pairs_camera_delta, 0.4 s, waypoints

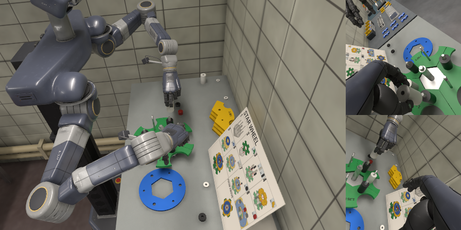R 3 104 844, 16 56 81, 40 -79 47, 96, tips 15 -12 123, 24 106 124, 6 106 126, -10 40 66, -21 39 60. L -16 -60 1141, 7 72 69, -4 -69 72, 25, tips 15 -25 124, 23 -64 125, 6 -65 125, -10 -42 56, -22 -42 51. Base. Camera 974, -7 -72 -69

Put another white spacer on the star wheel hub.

R: position x=+0 y=+1 z=+0 thumb thumb_x=+0 thumb_y=+0 thumb_z=+0 index index_x=+0 index_y=+0 index_z=+0 middle middle_x=+0 middle_y=+0 middle_z=+0 ring ring_x=+0 ring_y=+0 ring_z=+0 little little_x=+0 little_y=+0 little_z=+0 | L: position x=-73 y=+87 z=-109 rotation rx=-0.3 ry=-0.1 rz=+0.0 grip=-15 thumb thumb_x=+2 thumb_y=-21 thumb_z=-6 index index_x=-2 index_y=+10 index_z=-3 middle middle_x=+0 middle_y=+10 middle_z=-4 ring ring_x=+0 ring_y=+0 ring_z=+0 little little_x=+1 little_y=+1 little_z=+1 | base forward=+0 left=+0 turn_left=+0.0
